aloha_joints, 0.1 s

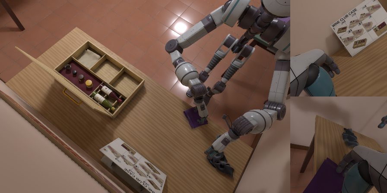R joints 65 30 -52 104 52 -69 -2, 680 20 859, 1 0 -100, 55 83 0, 58, tips 21 19 153, 30 97 154, 6 97 154. L joints 76 27 -36 88 32 -81 26, 897 171 1025, 7 -1 -100, -99 10 -8, 75, tips 21 -10 153, 30 -105 155, 5 -106 154. Torso joints 481. Base. Camera 1336 -141 2197, -37 -17 -91, -58 81 8
[1.321, 0.472, -0.620, 1.544, 0.562, -1.421, 0.452, 0.63, 0.021, -0.010, 0.153, 0.030, -0.105, 0.155, 0.005, -0.106, 0.154, 1.129, 0.522, -0.914, 1.822, 0.915, -1.198, -0.029, 0.48, 0.021, 0.019, 0.153, 0.030, 0.097, 0.154, 0.006, 0.097, 0.154, 0.481, 0.000, 0.000, 0.000]

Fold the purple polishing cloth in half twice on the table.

[1.321, 0.472, -0.620, 1.543, 0.562, -1.421, 0.452, 0.63, 0.021, -0.010, 0.153, 0.030, -0.105, 0.155, 0.005, -0.105, 0.155, 1.110, 0.521, -0.917, 1.812, 0.897, -1.182, -0.021, 0.49, 0.021, 0.019, 0.153, 0.030, 0.096, 0.154, 0.006, 0.097, 0.154, 0.481, 0.000, 0.000, 0.000]
